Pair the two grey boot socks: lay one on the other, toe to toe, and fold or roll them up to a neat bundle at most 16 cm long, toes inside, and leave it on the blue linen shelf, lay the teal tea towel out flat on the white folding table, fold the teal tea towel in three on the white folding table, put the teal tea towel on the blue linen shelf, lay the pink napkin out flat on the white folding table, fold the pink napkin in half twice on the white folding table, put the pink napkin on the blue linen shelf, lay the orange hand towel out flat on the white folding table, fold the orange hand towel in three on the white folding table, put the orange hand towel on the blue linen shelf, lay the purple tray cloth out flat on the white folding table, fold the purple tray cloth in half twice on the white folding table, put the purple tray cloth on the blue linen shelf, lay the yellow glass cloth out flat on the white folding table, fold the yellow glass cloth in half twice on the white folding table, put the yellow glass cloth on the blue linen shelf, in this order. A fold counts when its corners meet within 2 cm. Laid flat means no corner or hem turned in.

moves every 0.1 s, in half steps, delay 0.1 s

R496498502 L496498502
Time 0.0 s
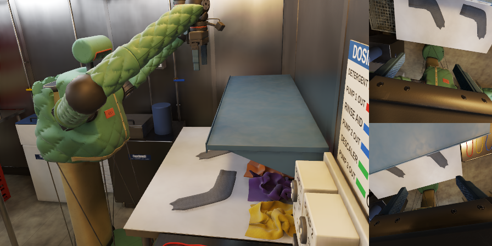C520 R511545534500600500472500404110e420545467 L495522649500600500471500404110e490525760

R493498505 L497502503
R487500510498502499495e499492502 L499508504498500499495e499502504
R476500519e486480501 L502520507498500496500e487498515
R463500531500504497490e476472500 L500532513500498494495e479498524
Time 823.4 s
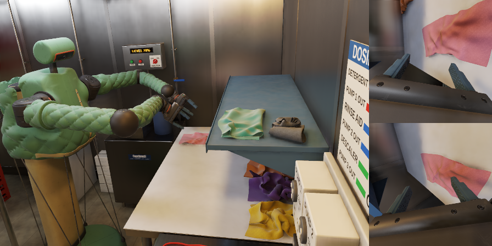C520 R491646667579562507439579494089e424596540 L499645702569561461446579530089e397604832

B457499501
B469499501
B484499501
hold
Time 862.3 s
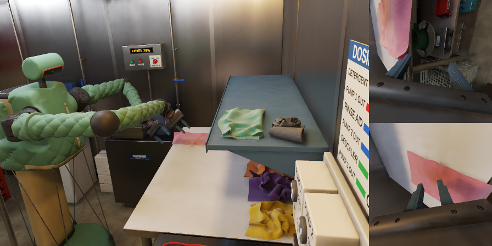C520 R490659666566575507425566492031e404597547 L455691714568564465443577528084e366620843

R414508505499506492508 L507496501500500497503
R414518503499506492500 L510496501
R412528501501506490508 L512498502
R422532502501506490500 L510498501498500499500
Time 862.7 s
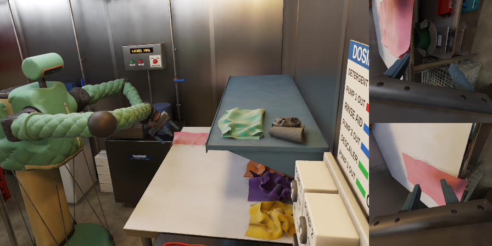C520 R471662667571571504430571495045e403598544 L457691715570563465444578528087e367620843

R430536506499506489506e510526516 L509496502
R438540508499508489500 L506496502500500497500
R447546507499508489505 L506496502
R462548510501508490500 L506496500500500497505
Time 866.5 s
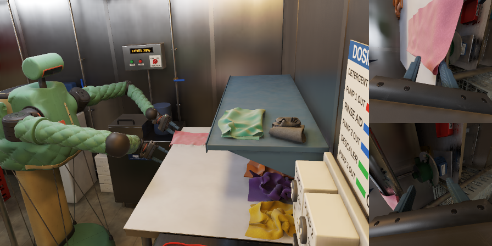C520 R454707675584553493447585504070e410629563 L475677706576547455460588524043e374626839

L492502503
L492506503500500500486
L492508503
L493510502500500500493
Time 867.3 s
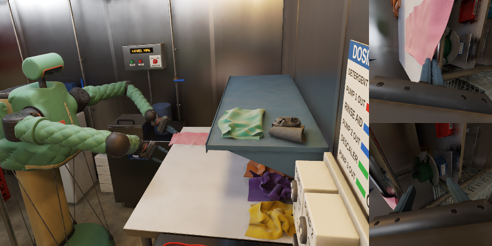C520 R454707675584553493447585504070e410629563 L473680708576547455460589524002e372625840

hold
hold
hold
R491492498499498502504
R483486499499496502503 L496498499502502501500
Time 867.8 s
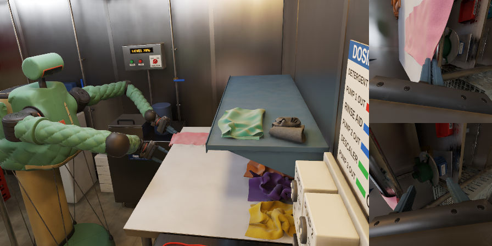C520 R454707675584553493447585504070e410629563 L472681708576546455460589524002e372625840

R474478499500492503500 L494498500502504501500
R469472502500490503500 L496498502500506503500
R473468504500488503500 L496498499500506503500
R480468504500488503504 L496500499502506501500
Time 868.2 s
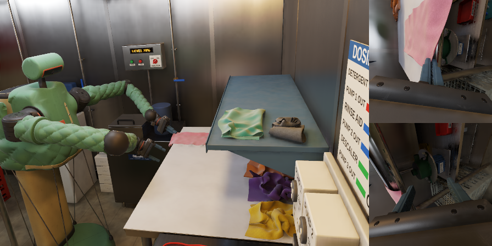C520 R449702676583555498445583500073e409626561 L472680709574547452461588526002e371624841

R492462503500490503500 L496500502502508501500
R500454503500490503506 L496498502502508501500
R508448506499490502500 L496496502502506504500
R512446510500490500500 L497498500502506504500
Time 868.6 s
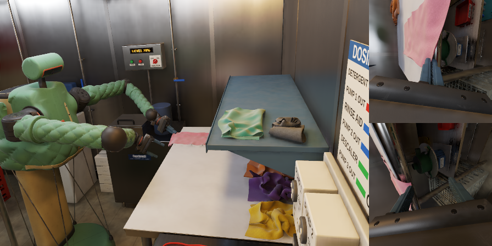C520 R448694677582557505443582496079e409620557 L472681709572548449461588528002e370623841

R517454511502492501500 L497498500502506501500
R519466511502492501500e502474501 L496498499502506501500e504502498
R526478512500492500500
R538488511500494500504 L498498499
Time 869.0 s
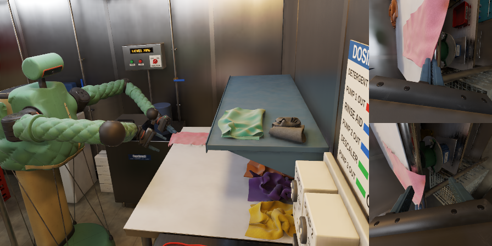C520 R452686680581557510443582492079e408612556 L472680709569549447461587530002e369622842

R549494510500496500500 L497500497502502501500
R555494513500496500500 L497500497
R559494514500496500500
R556494511500496500497e506502518
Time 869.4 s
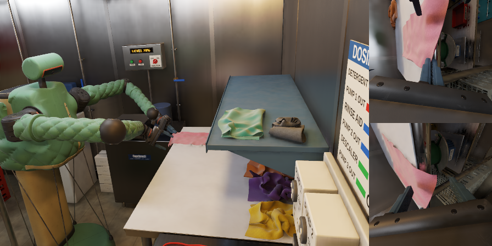C520 R464685683581558513443582490083e409610557 L472681709568549446461587531002e369622842

R543494508
R527490505501498498493 L497496500500502500500
R512482502
R497476500500500500492e502490507
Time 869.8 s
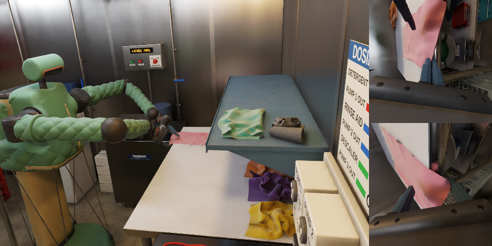C520 R473684684581558514443582489076e410610559 L472680709568549445462587531002e369622842

R492468501500500500500
R493466502500500500492
R496472499
R497478497500500500494
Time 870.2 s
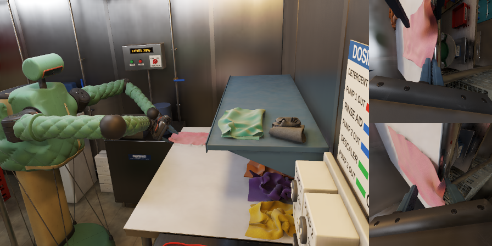C520 R472678685580558514443582489060e409606559 L472680709568549445462587531002e369622842

R495486493e500494500
R493494489501500498493
R492500485
R490502481500500500495
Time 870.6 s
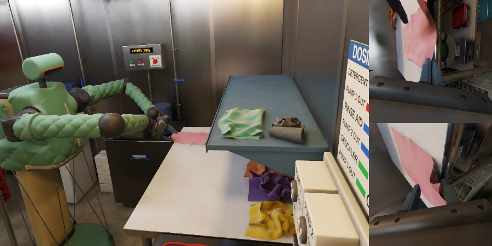C520 R471676683581557514444582489047e409604557 L472680709568549445462587531002e369621842

R490500481
R490500481
R492502485
R495500490
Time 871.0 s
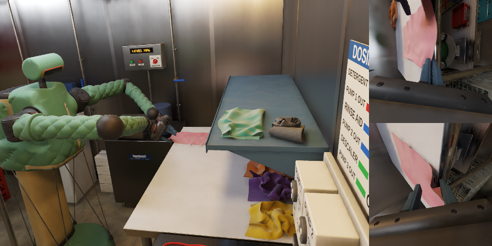C520 R470677679581557514444582489042e408605554 L472680709568549445462587531002e369621842

R495498496
R497498497500500500503
hold
hold
R496496499500500500496
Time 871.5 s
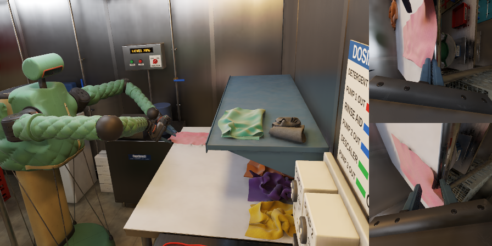C520 R470677679581558514443582489044e407605553 L472680709568549445462587531002e369621842

hold
R498496499
hold
hold
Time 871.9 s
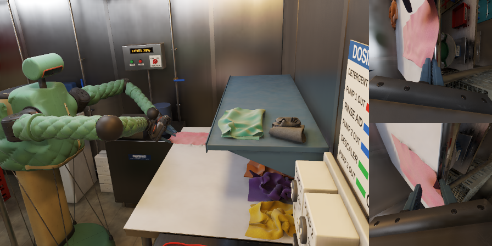C520 R469677679580558514443582489041e407605553 L472680709568549445462587531002e369621842

hold
R496498499500500500493
R493502499500500500480
R490506499
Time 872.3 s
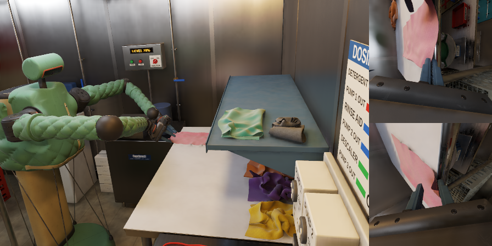C520 R469677679580558514443582489023e407605553 L472680709568549445462587531002e369621842

R488506498501500498488
R488508498
R490508497500498500495e502508504
R491506498
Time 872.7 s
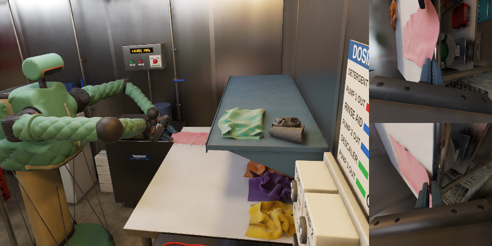C520 R467680679581557515444582490002e407607553 L472680709568549445462587531002e369621842

R491506498500500500500
hold
hold
hold
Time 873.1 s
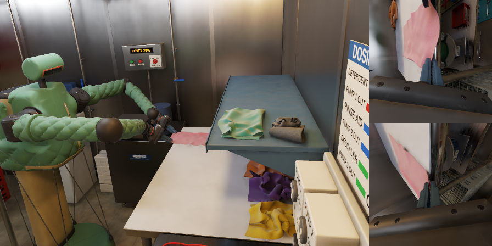C520 R467680678581557515444582489002e407607552 L472680709568549445462587531002e369621842

R496492499500502503500 L497492497500498503500
R494482498500502506500 L497482497502496504500
R494468498502504507500 L497468500503494505500
R495456496502504507500 L496454502502494507500
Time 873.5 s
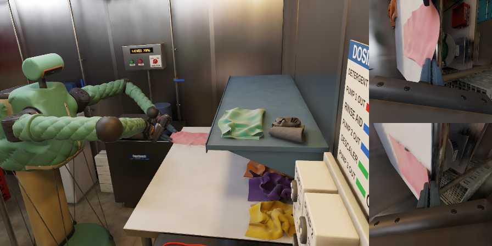C520 R466678678580559514442581490002e407606552 L472678709568551447459586531002e369621842

R496452499502504507500e499466504 L494450500503494508500
R497452500503504508500 L497452500503496508500
R498452499504502511500 L497452500504498511500
R498452496504500514500 L498446499505498512500
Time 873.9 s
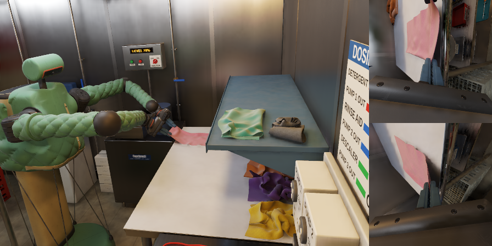C520 R466669678576563513437578494002e406599552 L472669710566556451453583531002e369620842

R495450496504500514500 L500446497505500515500e518496491
R497446497504500517500 L501444496504500517500
R500446497506500518500 L504446495504500517500
R501448498507500519500 L504450495506500518500
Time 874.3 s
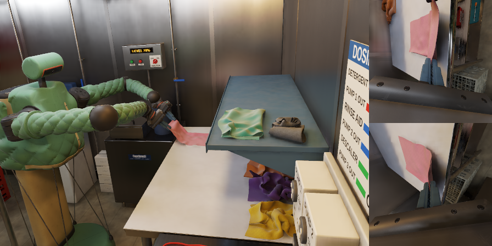C520 R466658678569571515428570496002e404592549 L472657709559565453444575533002e371618841

R503448497507500519500 L503450497507500519500
R500452500506500518500 L500452497507500519500
R500452497504500520500 L501450496506500521500
R500450497506500521500 L501452496506500521500e545504478
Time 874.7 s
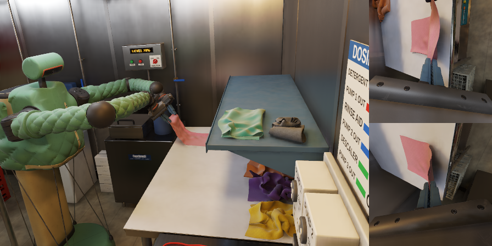C520 R467648678558579518419559499002e402587547 L473647709549575456434565537002e377619838

R503452497507500522500e499494502 L505454497506500521500
R503462500507500522500 L507452498507500522500e552506470
R507472498507500519500 L507468495507500522500
R507492495506500521500 L508494494507500522500
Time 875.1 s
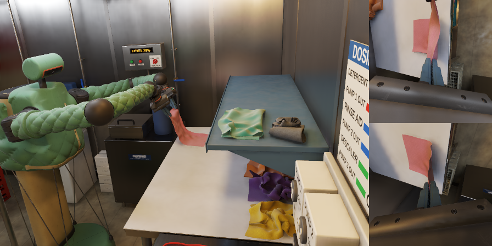C520 R468639678544587523411545502002e401584546 L475639709536584460424552539002e385619834

R514496493506500521500 L519496493506500521500
R519504493506500521500 L523504491506500521500
R525508492507500519500 L528508489507500519500
R528510492507500519500 L529508488507500519500
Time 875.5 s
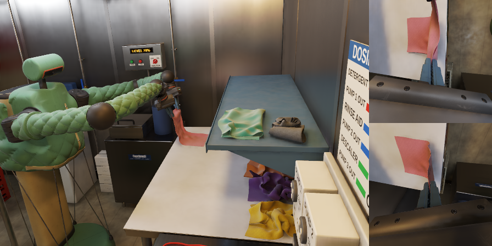C520 R472640676530592526405531503002e402589547 L479639707522590463417537542002e395622827

R529510488507500519500 L530510486507500519500
R529510488506500518500 L530510486507500519500
R529510488506500518500 L530508486507500519500
R530512489506500518500 L532510488506500518500
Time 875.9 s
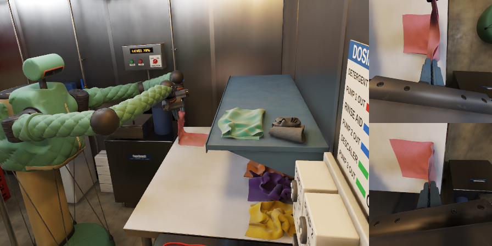C520 R479643674517594531401516504002e404595548 L487642705508594468413522543002e406625818

R533518486506500518500 L536514486506500518500
R537518484507500519500 L539516486507500519500
R536518486506500518500 L536516486509500518500
R530516489505500515500e517526538 L529514488505498515500
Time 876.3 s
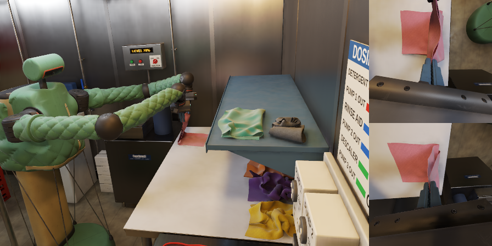C520 R487647672503593536400501505002e407603552 L495646702494596472411507544002e416627808

R519510493504502511500 L519512493504498511500
R510504495502502507500 L511506496502500507500
R503500497 L503500497
R500498497 L500498497
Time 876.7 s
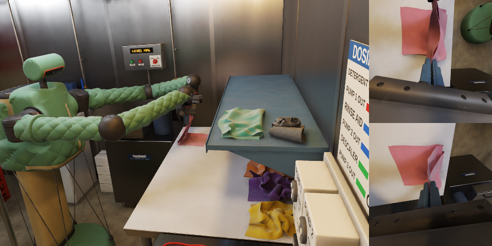C520 R492650670496593538400493505002e408605555 L500649701487596474410499544002e421628802

R497498497500500500500
hold
R498496499
hold
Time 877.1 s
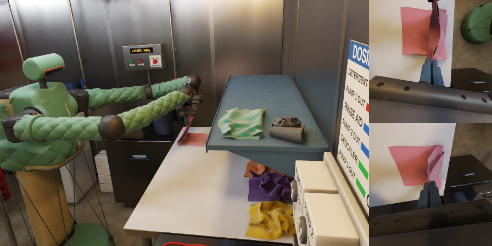C520 R492650670496593538400493505002e408606556 L500649700487596474410500544002e421628802

hold
R497496500
hold
hold
hold
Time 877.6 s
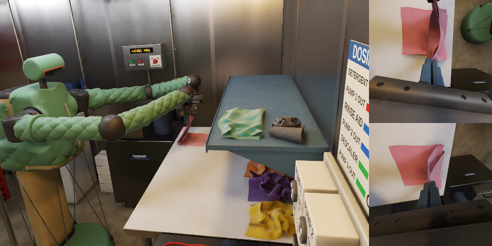C520 R492650670496593538400493505002e408606556 L500649700487596474410500544002e421628802

hold
R501500496500500503500 L503500497502500501500
R506504492 L507504495502500504500
R515512489502500504500 L515512489503500505500
R520516483503500505500 L520516483502500507500
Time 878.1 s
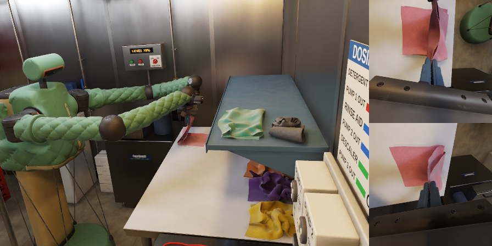C520 R493651670494592538400492505002e409606557 L502650700485596475410498544002e422629800

R525522480503498508500 L524522481503500508500
R527526478504498511500 L524526484503500508500
R526528482504500511500 L526528482503500508500
R523524483503500508500 L527528484502500510500
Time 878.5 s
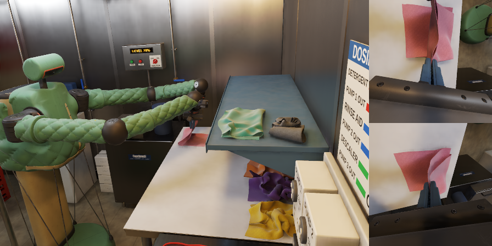C520 R500657666487591540401484504002e410611559 L508656697479595477411491544002e427631794

R520524483502500507500 L521526484503500508500
R516526482502500507500 L517526486503500508500e525508455
R513528485503500508500 L513528488503500508500
R514532486502500510500 L513532488503500508500
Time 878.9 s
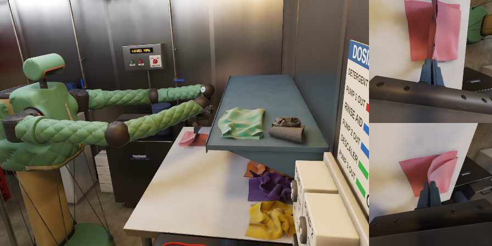C520 R504664662482589542402478503002e411616563 L513663694472594479412484544002e431632786

R513534488502500510500 L512536489503500508500
R512530489502500507500 L512532492503500508500
R508522491502500504500 L508522491502500507500
R504514493502500504500 L504512493
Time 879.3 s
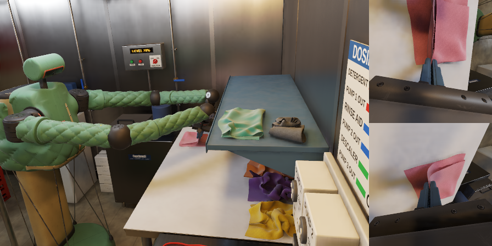C520 R508671660476587544404472503002e412621568 L516671691466592480413477543002e434635780

R500504494 L500502497502500501500
hold
hold
hold
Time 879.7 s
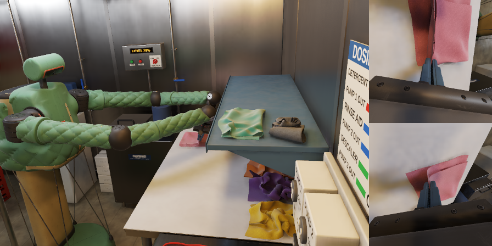C520 R508673660475586544404471503002e412623569 L517672691465592481413476543002e435636778

hold
R500500497 L497498497
R503502497499498502500 L497500497502498501500
R505506497500496503500 L498506496502494501500
R507510498500494503500 L500508494502494504500
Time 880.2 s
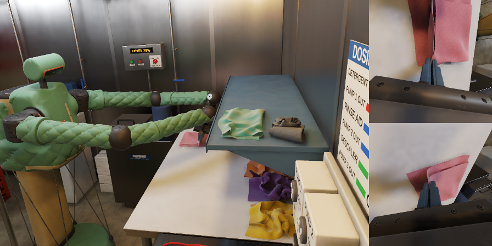C520 R509673659474586544405470502002e413623570 L517672691465592481413475543002e435636778

R508512497500492503500 L499510492500494506500
R511512493500492500500 L499512492502492504500
R510514495500492500500 L498512496502492504500
R505512497500494503500 L498508496502492504500
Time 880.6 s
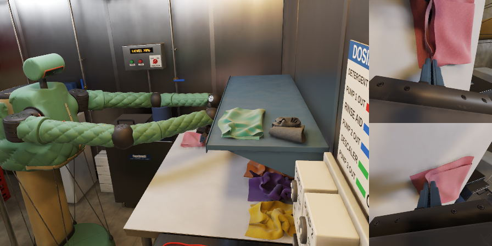C520 R512677659470585543405468497002e414624577 L517676689463591480412472538002e436638776

R504510498500496503500 L498506496500494503500
R503506497 L498502496
R498500496500498500500 L497500497500498500500
R497500497
